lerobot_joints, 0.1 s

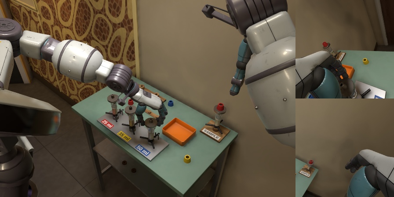R joints 114 36 -47 107 66 -115 55, 678 -142 546, 0 0 -100, 100 0 0, 119, tips 21 -13 152, 30 130 154, 6 130 155. L joints 136 63 -126 122 71 -39 32, 639 215 154, -1 1 -100, -82 58 1, 46, tips 22 -25 153, 33 -92 155, 8 -91 154. Torso joints 482. Base. Camera 120 -386 934, 50 59 -63, 75 -66 -2
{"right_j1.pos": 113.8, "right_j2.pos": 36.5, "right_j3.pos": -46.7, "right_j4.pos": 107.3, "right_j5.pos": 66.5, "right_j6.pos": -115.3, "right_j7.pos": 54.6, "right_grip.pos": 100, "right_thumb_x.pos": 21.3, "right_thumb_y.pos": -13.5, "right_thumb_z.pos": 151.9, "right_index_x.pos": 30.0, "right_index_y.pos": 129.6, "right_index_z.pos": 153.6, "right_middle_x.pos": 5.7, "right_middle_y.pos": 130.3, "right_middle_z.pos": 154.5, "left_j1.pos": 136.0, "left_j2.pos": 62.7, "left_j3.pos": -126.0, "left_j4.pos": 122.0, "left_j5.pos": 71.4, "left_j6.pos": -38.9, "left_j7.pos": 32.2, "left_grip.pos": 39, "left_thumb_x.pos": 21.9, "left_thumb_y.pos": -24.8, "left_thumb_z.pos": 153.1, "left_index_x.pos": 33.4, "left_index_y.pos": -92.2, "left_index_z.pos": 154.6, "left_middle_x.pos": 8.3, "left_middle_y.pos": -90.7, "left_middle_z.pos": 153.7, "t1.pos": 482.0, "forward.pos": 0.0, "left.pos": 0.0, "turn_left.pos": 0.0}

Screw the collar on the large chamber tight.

{"right_j1.pos": 114.3, "right_j2.pos": 36.3, "right_j3.pos": -46.6, "right_j4.pos": 107.1, "right_j5.pos": 66.6, "right_j6.pos": -115.6, "right_j7.pos": 54.5, "right_grip.pos": 100, "right_thumb_x.pos": 21.3, "right_thumb_y.pos": -13.4, "right_thumb_z.pos": 152.0, "right_index_x.pos": 30.0, "right_index_y.pos": 129.5, "right_index_z.pos": 153.6, "right_middle_x.pos": 5.7, "right_middle_y.pos": 130.2, "right_middle_z.pos": 154.5, "left_j1.pos": 134.7, "left_j2.pos": 63.1, "left_j3.pos": -123.6, "left_j4.pos": 117.7, "left_j5.pos": 91.6, "left_j6.pos": -37.0, "left_j7.pos": 2.3, "left_grip.pos": 27, "left_thumb_x.pos": 22.9, "left_thumb_y.pos": -53.8, "left_thumb_z.pos": 146.1, "left_index_x.pos": 31.8, "left_index_y.pos": -75.8, "left_index_z.pos": 151.5, "left_middle_x.pos": 8.1, "left_middle_y.pos": -78.0, "left_middle_z.pos": 149.9, "t1.pos": 478.8, "forward.pos": -0.1, "left.pos": -0.1, "turn_left.pos": 0.0}
